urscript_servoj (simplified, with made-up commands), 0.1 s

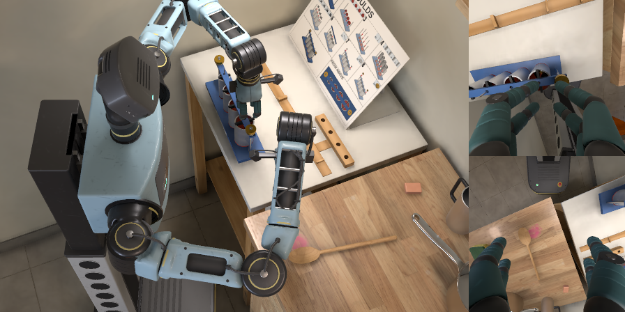R joints 85 17 -65 100 89 -114 -8, 411 -18 267, 0 0 -100, 0 100 0, 112, tips 19 -66 131, 19 66 131, -19 66 131, -19 -66 131. L joints 59 78 -51 140 -88 100 -20, 326 252 187, 1 0 -100, 16 -99 0, 22, tips 19 19 132, 19 -19 131, -19 -19 132, -19 18 131. Torso joints 773. Base. Camera 276 -747 1550, 1 53 -85, 100 -1 0
right: servoj([1.4802, 0.2927, -1.1421, 1.7437, 1.5496, -1.9827, -0.1442])
right: rq_move(0)
right: set_thumb([0.019, -0.066, 0.131])
right: set_index([0.019, 0.066, 0.131])
right: set_middle([-0.019, 0.066, 0.131])
right: set_ring([-0.019, -0.066, 0.131])
left: servoj([1.0249, 1.3527, -0.8938, 2.4458, -1.5431, 1.7396, -0.3566])
left: rq_move(206)
left: set_thumb([0.019, 0.019, 0.132])
left: set_index([0.019, -0.019, 0.131])
left: set_middle([-0.019, -0.019, 0.132])
left: set_ring([-0.019, 0.018, 0.131])
set_torso([0.773])
set_base([0.000, 0.000, 0.0000])

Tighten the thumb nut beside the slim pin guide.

right: servoj([1.4813, 0.2926, -1.1415, 1.7441, 1.5502, -1.9837, -0.1435])
left: servoj([0.9893, 1.7978, -0.9086, 2.4714, -1.4239, 1.5339, -0.5776])
left: set_ring([-0.019, 0.019, 0.131])
set_base([0.000, 0.000, 0.0002])
